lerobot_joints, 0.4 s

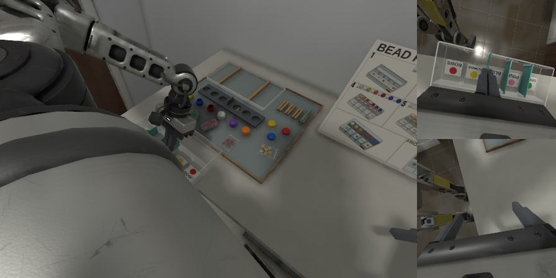R joints 93 55 -116 120 -81 43 -39, 351 -111 943, -4 50 -86, 100 8 0, 110. L joints 86 85 -124 114 -92 75 -145, 213 388 860, -40 -5 -92, -13 99 0, 1. Torso joints 476. Base. Head 50 53. Camera 88 57 1341, 39 46 -80, 77 -64 0
{"right_j1.pos": 92.8, "right_j2.pos": 54.7, "right_j3.pos": -115.7, "right_j4.pos": 120.2, "right_j5.pos": -81.2, "right_j6.pos": 43.5, "right_j7.pos": -38.9, "right_grip.pos": 100, "left_j1.pos": 86.4, "left_j2.pos": 85.2, "left_j3.pos": -124.1, "left_j4.pos": 114.3, "left_j5.pos": -91.8, "left_j6.pos": 75.0, "left_j7.pos": -144.8, "left_grip.pos": 1, "t1.pos": 476.1, "forward.pos": 0.0, "left.pos": 0.0, "turn_left.pos": 0.0, "pan.pos": 50.0, "tilt.pos": 52.8}

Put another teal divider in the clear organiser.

{"right_j1.pos": 92.8, "right_j2.pos": 54.7, "right_j3.pos": -115.7, "right_j4.pos": 120.2, "right_j5.pos": -81.2, "right_j6.pos": 43.5, "right_j7.pos": -38.9, "right_grip.pos": 100, "left_j1.pos": 82.7, "left_j2.pos": 81.7, "left_j3.pos": -125.5, "left_j4.pos": 110.8, "left_j5.pos": -92.2, "left_j6.pos": 69.6, "left_j7.pos": -145.0, "left_grip.pos": 0, "t1.pos": 476.1, "forward.pos": 0.0, "left.pos": 0.0, "turn_left.pos": 0.0, "pan.pos": 50.0, "tilt.pos": 52.7}
